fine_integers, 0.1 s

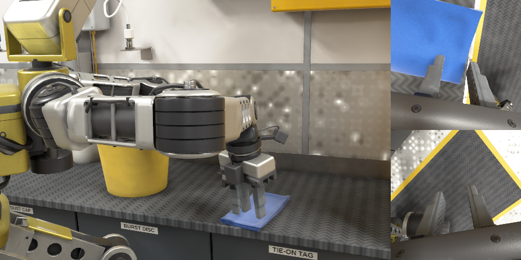R 393 -264 183, 17 5 -98, 26 -97 0, 31. L 510 16 52, 0 0 -100, -82 -58 0, 31. Camera -24 -999 561, 36 90 -24, 92 -38 -4
39295,-26357,18287,-30795,-4091,-2683,3089,50986,1638,5209,27872,-14470,-59,3147

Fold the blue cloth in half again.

39292,-26353,18277,-30795,-4095,-2682,3089,51243,1515,4209,27934,-14349,-59,3147
